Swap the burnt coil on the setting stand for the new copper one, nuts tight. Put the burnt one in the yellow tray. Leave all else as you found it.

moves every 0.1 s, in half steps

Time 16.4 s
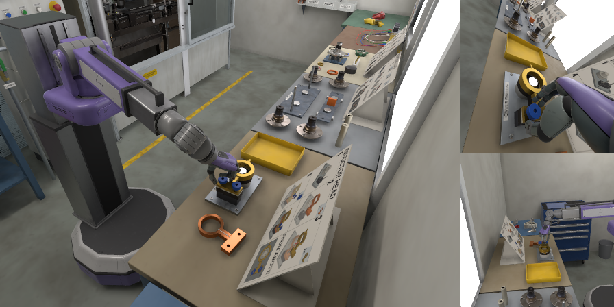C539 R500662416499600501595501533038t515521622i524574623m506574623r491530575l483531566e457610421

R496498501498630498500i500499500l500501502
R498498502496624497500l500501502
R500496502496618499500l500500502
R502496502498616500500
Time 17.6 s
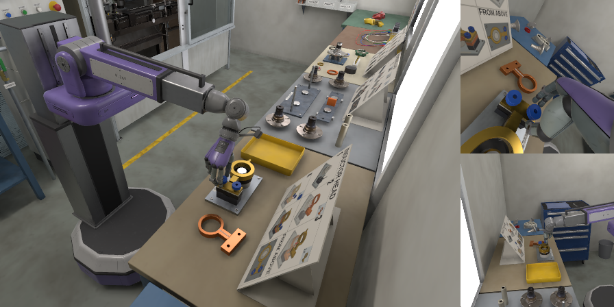C539 R500663417502600500440501420037t515521622i524574623m506574623r492532578l482532570e489610451

R498498500502632502500
R498498498501610504500
R500498498501562504500
hold
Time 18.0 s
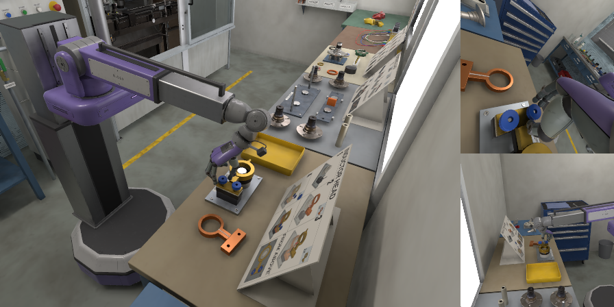C539 R500663417501600499403501477036t513523622i524574623m506574623r492532578l482532570e503610438

Rt503499500
Rt503498500
Rt502500500m500499500
Rt500504500i500496500m500496500
R498500500500496500500t500508500i500493500m500493500
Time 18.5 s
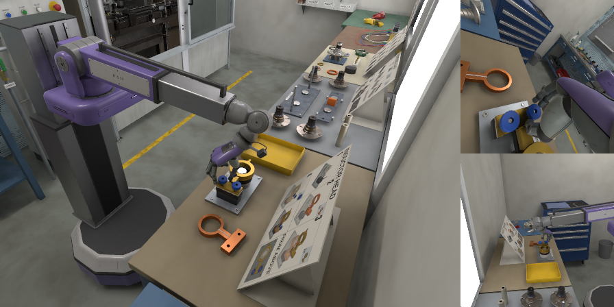C539 R500663417500600500402500479035t515522622i524573623m506572623r492532578l482532570e504610437

R498500500500494500500t500511500i500491500m500490500
R496500499500492500500t500505500m500496500
R496500499500478500500t500503499i500500499m500500499r500499498l500500499
R496500499500458500500t501511496i499498499m500497498r500499496l501499497
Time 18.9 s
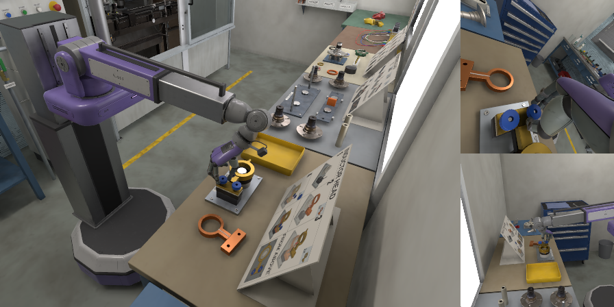C539 R500662417501600500404501471024t516527622i524566623m506566623r492532578l482532570e502610439

R498500500500422500500t501517494i499495498m500494497l501499496
R496500499500392500500t500516495r500499496l502499496
R496498499500374502500t499516495i499493499m500493498r500499496l502500496
R496498499498368500500r500499496l501500496
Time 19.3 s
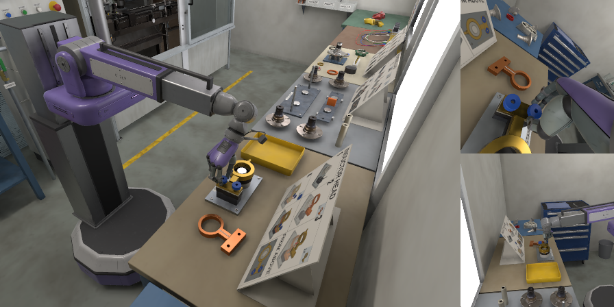C539 R500663417500600501440501420022t516529621i523566622m506566622r492530574l483531565e490610451

R496498499498366500500r500499496l501499496
R496498499498368498500r500499496l500499496
R496498499498370498500r500499496
R496498499498372498500r500499496l500500498
